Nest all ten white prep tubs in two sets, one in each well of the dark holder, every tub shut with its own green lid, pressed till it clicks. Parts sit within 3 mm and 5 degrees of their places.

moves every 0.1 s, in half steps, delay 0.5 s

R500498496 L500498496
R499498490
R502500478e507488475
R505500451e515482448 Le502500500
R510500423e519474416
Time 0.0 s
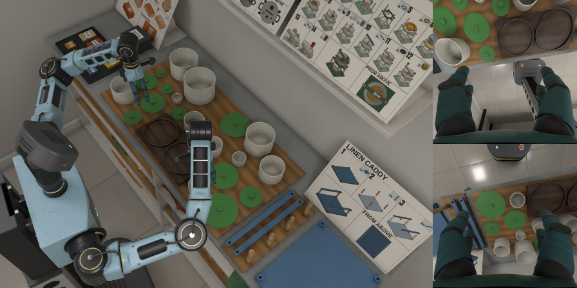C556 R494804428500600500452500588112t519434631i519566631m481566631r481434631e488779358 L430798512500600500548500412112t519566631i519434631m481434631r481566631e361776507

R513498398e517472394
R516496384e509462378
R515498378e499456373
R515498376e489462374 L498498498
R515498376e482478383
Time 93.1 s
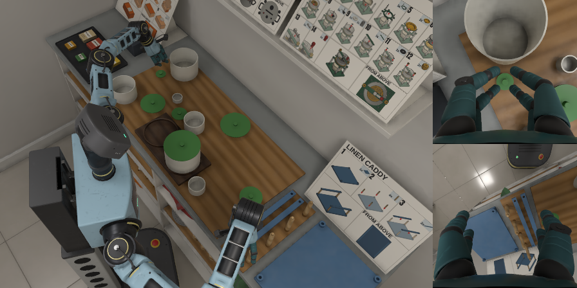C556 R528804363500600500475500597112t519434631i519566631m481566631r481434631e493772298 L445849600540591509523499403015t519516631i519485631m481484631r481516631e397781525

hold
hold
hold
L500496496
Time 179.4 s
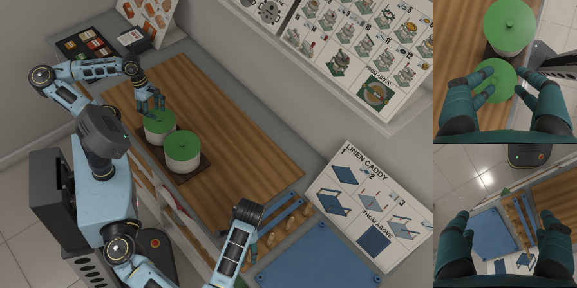C556 R528804362500600500475500597112t519434631i519566631m481566631r481434631e493771298 L447817499532591475440500420035t519525631i519475631m481475631r481525631e355772494

done
